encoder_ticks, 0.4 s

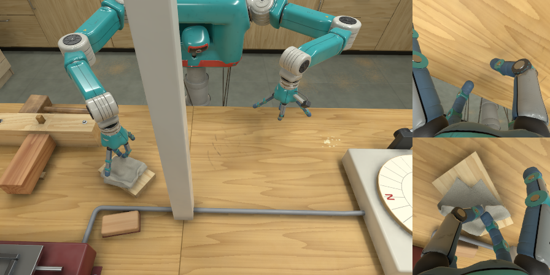R joints 81 37 -72 58 88 -87 -36, 593 -219 938, 0 -1 -100, 30 95 -1, 0, tips 0 -5 123, 75 0 122, 0 8 123, -84 0 118. L joints 61 73 -53 113 -90 93 39, 421 331 979, 0 1 -100, 97 -22 0, 38, tips 0 26 123, 96 0 109, 0 -26 123, -95 0 110. Torso joints 456. Camera 1118 84 1642, -65 -2 -76, -3 100 0
2970,2471,1225,2713,3049,1058,1641,0,0,-5,123,75,0,122,0,8,123,-84,0,118,2745,2884,1443,3330,1022,3110,2490,38,0,26,123,96,0,109,0,-26,123,-95,0,110,456

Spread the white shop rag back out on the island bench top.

3016,2412,1237,2674,3054,1024,1609,0,0,9,114,76,0,122,0,-13,110,-84,0,118,2745,2884,1443,3330,1022,3109,2490,39,0,25,123,95,0,109,0,-26,123,-97,0,108,456
